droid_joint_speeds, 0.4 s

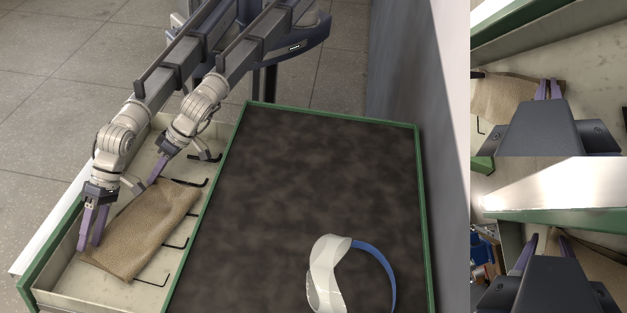R joints 49 145 148 -6 -52 97, 587 -817 872, 34 -52 -78, -48 62 -62, 42. L joints -56 194 194 26 -69 -91, 456 -609 858, -14 -52 -84, -64 70 -32, 8. Torso joints 570. Camera 1282 -862 1687, -64 39 -67, 52 86 0

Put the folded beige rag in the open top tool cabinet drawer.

[0.00, 0.002, 0.002, 0.00, 0.00, 0.00, 0.48, 0.00, -0.008, -0.008, 0.00, 0.07, -0.01, 0.84, 0.000]
